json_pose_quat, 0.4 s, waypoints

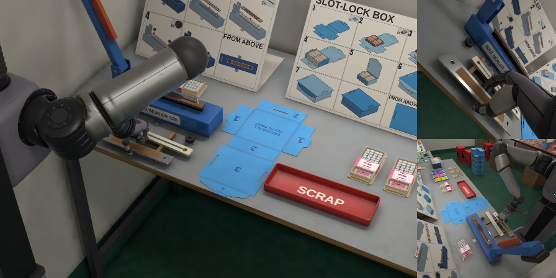R 370 -78 19, 0 0 -100, 100 1 0, 34, tips 12 16 105, 20 63 105, 5 63 105, -8 36 47. Camera -685 -938 1239, 64 39 -67, 49 -87 -3
{"arm": {"position": [0.370, -0.078, 0.019], "rotation": [0.000, -0.705, -0.710, -0.001], "gripper": 0.034, "thumb": [0.012, 0.016, 0.105], "index": [0.020, 0.063, 0.105], "middle": [0.005, 0.063, 0.105], "ring": [-0.008, 0.036, 0.047]}}

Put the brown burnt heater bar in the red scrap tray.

{"arm": {"position": [0.370, -0.077, 0.034], "middle": [0.005, 0.063, 0.106], "ring": [-0.008, 0.034, 0.052]}}
